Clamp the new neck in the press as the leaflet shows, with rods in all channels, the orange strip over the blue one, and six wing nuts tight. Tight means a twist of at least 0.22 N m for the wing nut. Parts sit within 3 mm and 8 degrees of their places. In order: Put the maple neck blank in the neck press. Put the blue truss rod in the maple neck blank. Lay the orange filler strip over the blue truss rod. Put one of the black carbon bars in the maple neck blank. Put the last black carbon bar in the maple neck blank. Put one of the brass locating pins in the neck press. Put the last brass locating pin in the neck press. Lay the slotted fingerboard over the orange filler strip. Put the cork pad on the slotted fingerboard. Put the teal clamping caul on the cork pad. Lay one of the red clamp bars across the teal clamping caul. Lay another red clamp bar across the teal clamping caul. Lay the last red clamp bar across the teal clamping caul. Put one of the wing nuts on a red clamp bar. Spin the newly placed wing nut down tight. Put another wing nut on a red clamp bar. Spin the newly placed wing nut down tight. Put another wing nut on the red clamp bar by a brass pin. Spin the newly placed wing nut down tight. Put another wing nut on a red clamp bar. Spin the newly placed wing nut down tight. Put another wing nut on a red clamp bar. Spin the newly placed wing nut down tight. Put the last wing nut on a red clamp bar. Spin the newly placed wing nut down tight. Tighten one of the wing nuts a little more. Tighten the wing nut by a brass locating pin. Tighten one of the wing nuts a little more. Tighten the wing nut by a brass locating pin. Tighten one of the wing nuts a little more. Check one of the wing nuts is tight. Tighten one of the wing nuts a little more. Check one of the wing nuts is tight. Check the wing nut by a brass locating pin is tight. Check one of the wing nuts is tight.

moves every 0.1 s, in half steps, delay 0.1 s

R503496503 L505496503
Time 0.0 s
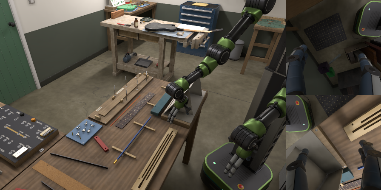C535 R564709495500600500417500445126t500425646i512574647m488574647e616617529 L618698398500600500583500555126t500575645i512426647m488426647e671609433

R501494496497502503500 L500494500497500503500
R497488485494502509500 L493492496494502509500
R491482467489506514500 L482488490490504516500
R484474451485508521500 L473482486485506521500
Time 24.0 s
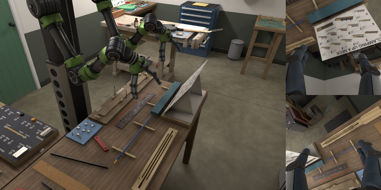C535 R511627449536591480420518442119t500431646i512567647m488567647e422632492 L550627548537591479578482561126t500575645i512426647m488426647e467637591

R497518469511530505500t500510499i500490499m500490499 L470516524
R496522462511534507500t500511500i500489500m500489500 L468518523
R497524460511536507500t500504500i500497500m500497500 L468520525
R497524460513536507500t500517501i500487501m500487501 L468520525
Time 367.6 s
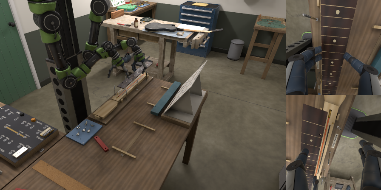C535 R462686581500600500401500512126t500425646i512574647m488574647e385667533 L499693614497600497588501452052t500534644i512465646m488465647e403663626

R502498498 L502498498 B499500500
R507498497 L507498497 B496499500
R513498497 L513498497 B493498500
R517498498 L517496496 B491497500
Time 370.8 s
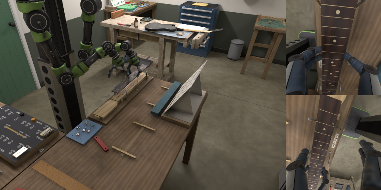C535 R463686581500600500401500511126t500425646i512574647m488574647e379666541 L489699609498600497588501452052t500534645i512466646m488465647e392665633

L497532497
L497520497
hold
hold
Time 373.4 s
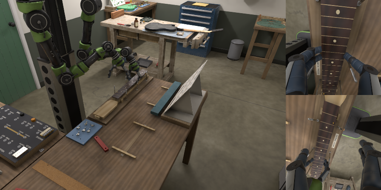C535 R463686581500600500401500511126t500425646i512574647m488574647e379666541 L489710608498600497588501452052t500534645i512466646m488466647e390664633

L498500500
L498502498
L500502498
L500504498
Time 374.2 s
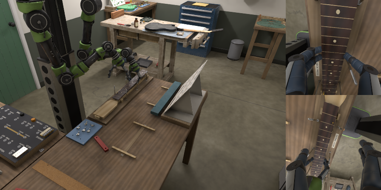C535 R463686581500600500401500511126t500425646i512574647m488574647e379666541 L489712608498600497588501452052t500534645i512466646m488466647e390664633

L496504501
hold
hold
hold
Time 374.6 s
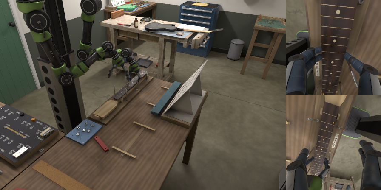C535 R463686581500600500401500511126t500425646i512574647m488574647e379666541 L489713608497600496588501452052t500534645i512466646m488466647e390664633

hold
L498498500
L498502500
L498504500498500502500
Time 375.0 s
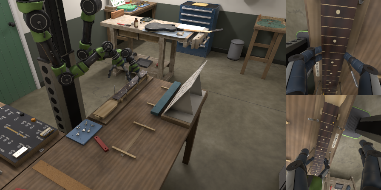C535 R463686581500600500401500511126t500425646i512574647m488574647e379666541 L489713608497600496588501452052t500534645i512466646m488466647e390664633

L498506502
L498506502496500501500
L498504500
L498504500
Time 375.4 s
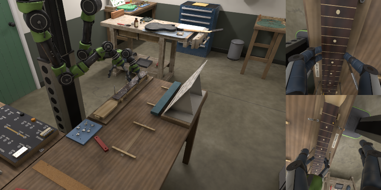C535 R463686581500600500401500511126t500425646i512574647m488574647e379666541 L489714608496600495588501452052t500534645i512466646m488466647e391664633

hold
hold
hold
L496502499
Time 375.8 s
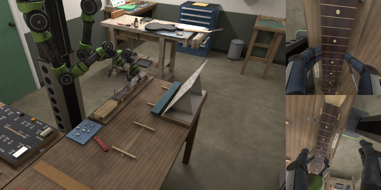C535 R463686581500600500401500511126t500425646i512574647m488574647e379666541 L489715608496600494588501452052t500534645i512466646m488466647e391664632

hold
L496502499
L496500499
hold
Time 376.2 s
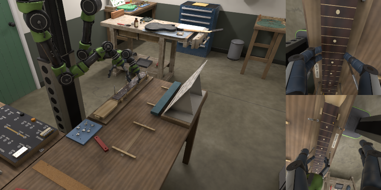C535 R463686581500600500401500511126t500425646i512574647m488574647e379666541 L489715608496600494588501452052t500534645i512466646m488466647e390664632

hold
hold
L498500500t500484497i500514497m500515497
Lt500501500i500501500m500501500
Lt500501500i500499500m500499500
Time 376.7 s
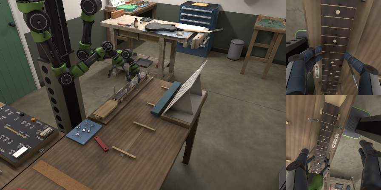C535 R463686581500600500401500511126t500425646i512574647m488574647e379666541 L489715608496600494588501452053t500535645i512465646m488465647e390664633

Lt500502500i500497500m500497500
Lt500504500i500496500m500495500
Lt500509500i500492500m500492500
L498498500t500509500i500492500m500492500
hold
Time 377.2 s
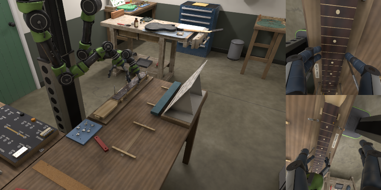C535 R463686581500600500401500511126t500425646i512574647m488574647e379666541 L489715608496600494588501452064t500541645i512460646m488460647e390664632

Lt500504501
hold
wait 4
R501498486500506500500t500508500i500492500m500492500 L498492500
R504498472500514500500t500512500i500488500m500488500 L498484502
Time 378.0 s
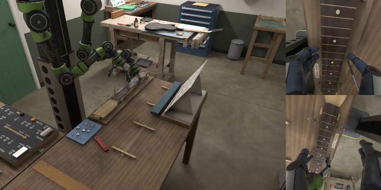C535 R463686581500600500401500511126t500425646i512574647m488574647e379666541 L489715608496600494588501452074t500546646i512456646m488456647e390664632

R507496450500524500500t500511500i500489500 L500474502
R507496434500532500500t500508500m500494500 L500468502
R506496419500538500500t500506501i500496501m500496501 L501464504
R502498408498542500500t500502500i500498500m500498500 L501460504
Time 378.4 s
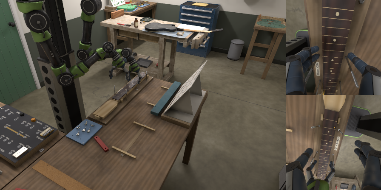C535 R464686574500600500403500523107t500437646i512561647m488562647e378666540 L489712609496600494588500452074t500546646i512456646m488456647e390664632

R502496402498546500500t500502499i500497499m500497499 L501458504
R498496399498546500500i500498499m500498499 L501456504
R495496396498546500500t500505500i500497500m500497500 L501456504
R492498393498546500500t500500499i500500499m500499500 L501456504502502498500
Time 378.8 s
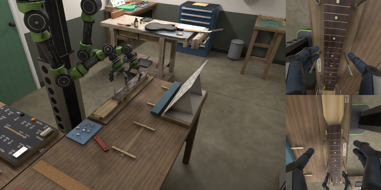C535 R465685559500600500411500546100t500441646i512558647m488559647e377666537 L490705609496600494588500452074t500546646i512456646m488456647e392664632

R489500385498544500500t500499500i500501500 L499456504
R487500378498542500500t500498500i500501500 L499456506505504497500
R482504371498540500500 L501458506505504497500
R479504368498538500500 L501460506507504497500
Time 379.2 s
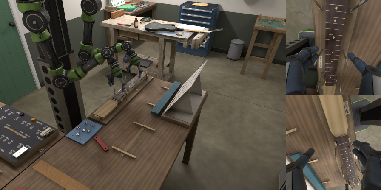C535 R464685540500600500426500568100t500441645i512558646m488557647e375667534 L490698610497600495587500451074t500546646i512456646m488456647e393665631

R477502366498536500500 L503462507505504497500
R475500365498534500500 L504466509505506497500
R473500367498534500500 L504474511505510497500
R469500366498534500500 L505482513502512498500
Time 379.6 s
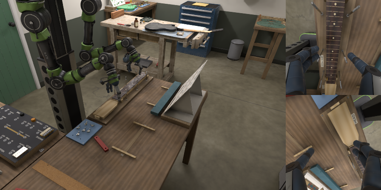C535 R461686517500600500442500582100t500441646i512558647m488557647e373667532 L491692612499600498586500449074t500546646i512456646m488456647e396665631

R467502367498534500500 L503488513500514498500
R462504370498534500500 L505488513500514500500
R459504374498534500500 L505490515500514500500
R457506375498536500500 L507490516500514500500
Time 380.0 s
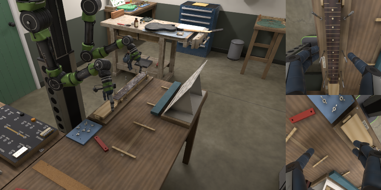C535 R456686495500600501460500592100t500441646i512558647m488557647e373667529 L492690614500600499582500443074t500546646i512456646m488456647e398666630

R453506374498536502500 L506490518500514500500
R450506376498536502500 L506490518500514500500
R448504377498536502500 L506492520500514500500
R446506379498536500500 L508492520500514500500
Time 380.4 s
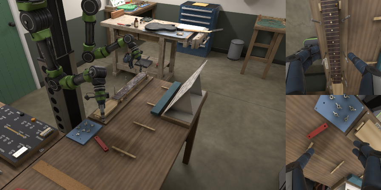C535 R449688474500600500480500598100t500441646i512558647m488557647e374667526 L493688616500600499577500436074t500546646i512456646m488456647e401666629

R444508376498536500500 L508494520500514500500
R444510376498536500500 L509494523500516500500
R444512376498536502500 L509494523500516500500
R444514378498536502500 L509494523500514500500
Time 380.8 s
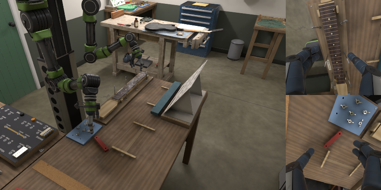C535 R440689453500600500501500600100t500441646i512558647m488557647e377666520 L495687620500600499571500430074t500546646i512456646m488456647e404667628

R444516378498536502500 L511496525500514500500
R444518378498536500500 L512496527500514500500
R439518379500534500500 L512498527500514500500
R437518379498530500500 L512498527500514500500
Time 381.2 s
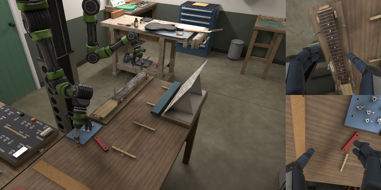C535 R431692432500600500521500598100t500441646i512558647m488557647e381664511 L497686624500600499565500424074t500546646i512456646m488456647e408667628

R437520381498526500500 L512498529500514500500
R438524385498524500500 L511496531502514500500
R440528394498522502500 L511498531500514500500
R444528403498518502500 L512498529500512500500
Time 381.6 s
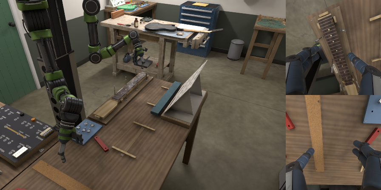C535 R421696412500600501537499593100t500441646i512558647m488557647e383660500 L499686628499600499559500419074t500546646i512456646m488456647e413667628

R455524420498516502500 L511500525500510500500
R465518439498512500500 L508500520500508500500
R477510464
R488504483 L500500508
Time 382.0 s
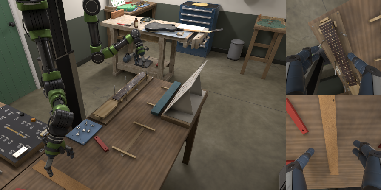C535 R413700397500600500546500589100t500441646i512558647m488557647e383655490 L501686632500600500553500415074t500546646i512456646m488456647e417668629

hold
hold
hold
hold
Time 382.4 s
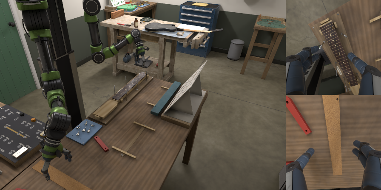C535 R411701395500600500548500588100t500441646i512558647m488557647e383655488 L501686633499600499553500415074t500546646i512456646m488456647e417668629

hold
R499496504
R501496504 L499500504
hold
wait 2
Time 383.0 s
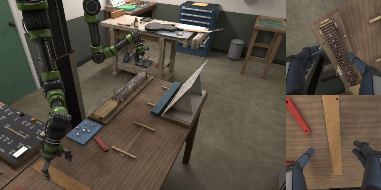C535 R411701395500600500548500588100t500441646i512558647m488557647e383655489 L501686633499600499553500415074t500546646i512456646m488456647e417668629

hold
R500506502t500508500i500492500m500492500
R500514502t500512500i500488500m500489500
R500528502t500512500i500488500m500489500
R502536502t500512495i500488495m500489495
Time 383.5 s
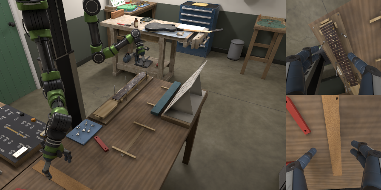C535 R412703395500600500548500588084t500449646i512550647m488550647e383655489 L502686633499600500553500415074t500546646i512456646m488456647e417668629

R501546504t500512489i500488490m500489490
R501550504500500500500t500510491i500491492m500491492
R501554504t500507499i500495500m500495500
R499552504t500502496i500498496m500498496
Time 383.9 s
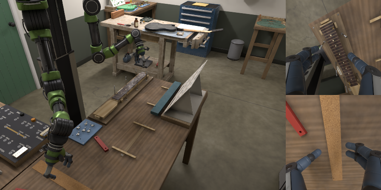C535 R412710395500600500548500588057t500463637i512537638m488537639e383655489 L502686633499600500553500415074t500546646i512456646m488456647e417668629

R499550504t500504499i500497499m500496499
R500546502t500512495i500491496m500490496
R500538502t500500497i500500496m500500496
R500528502t500502499i500498499m500498499
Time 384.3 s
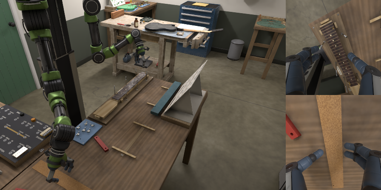C535 R412719395500600500548500588044t500470635i512532637m488531637e383655489 L502686633499600500553500415074t500546646i512456646m488456647e417668629

R498516502500500500500t500493499i500504498m500504498
hold
hold
hold
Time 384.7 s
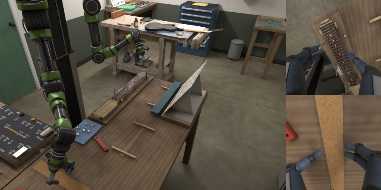C535 R412722395500600500548500588051t500465633i512534635m488534635e384654488 L502686633499600500553500415074t500546646i512456646m488456647e417668629

hold
R500506502
R501514504
R501520504
R501522504
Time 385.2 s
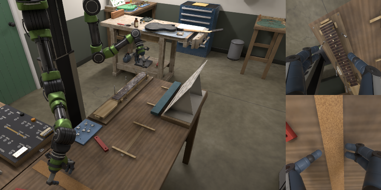C535 R412723395500600500548500588053t500464633i512535634m488534635e384654488 L502686633499600500553500415074t500546646i512456646m488456647e417668629

R500520502
R500514502
R500508502
hold
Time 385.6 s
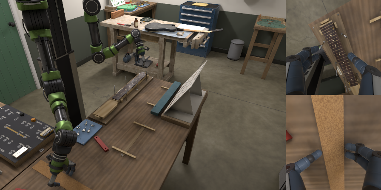C535 R412727396500600500548500588053t500464633i512535634m488534635e384654488 L502686633499600500553500415074t500546646i512456646m488456647e417668629

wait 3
R496500501
R493502503
hold
R495504503
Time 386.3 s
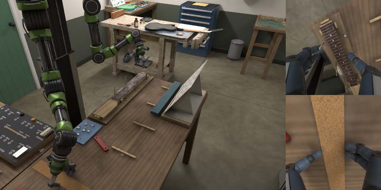C535 R412728396500600500548500588053t500464633i512535634m488534635e384654488 L502686633499600500553500415074t500546646i512456646m488456647e417668629

R495502503
R495504503
hold
R498502502
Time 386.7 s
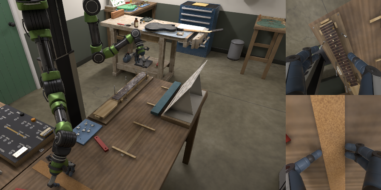C535 R411728396500600500548500588053t500464633i512535634m488534635e384654488 L502686633499600500553500415074t500546646i512456646m488456647e417668629

R498502502
R498502502
R498504502
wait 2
Rm500500499
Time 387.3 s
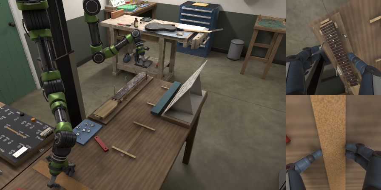C535 R411729396500600500548500588053t500464633i512535634m488535634e384654488 L502686633499600499553500415074t500546646i512456646m488456647e417668629

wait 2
R499504504
R499506506
R499508506
Rm500500501
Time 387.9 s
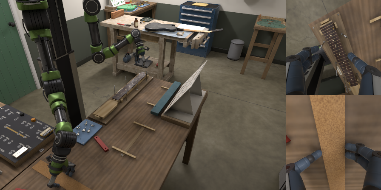C535 R411729396500600500548501588053t500464633i512535634m488534633e384654488 L502686633499600499553500415074t500546646i512456646m488456647e417668629

R499508504
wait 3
Rt500505497i500495497m500495497
hold
R499508504
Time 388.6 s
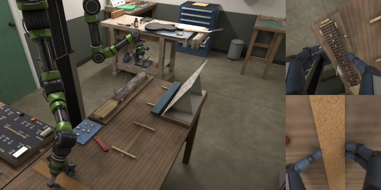C535 R411729396500600500548501588050t500465631i512533633m488533633e384654488 L502686633499600499553500415074t500546646i512456646m488456647e417668629

R499506504t500501501i500500501m500500501
Rt500503501i500498501m500498501
hold
Rt500504499i500497499m500497499
Rt500504498
hold
hold
Rt500503499i500497498m500497498
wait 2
R498508502
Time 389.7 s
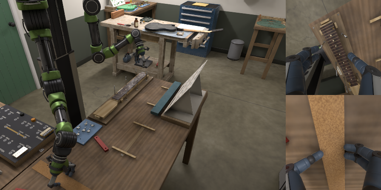C535 R411730396500600500548500588045t500469629i512531630m488531630e384654488 L502686633499600499553500415074t500546646i512456646m488456647e417668629

hold
R497510503
hold
hold
hold
hold
Ri500498500m500498500
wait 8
R497502503
R497496503
R497488503
R497482503t500504499
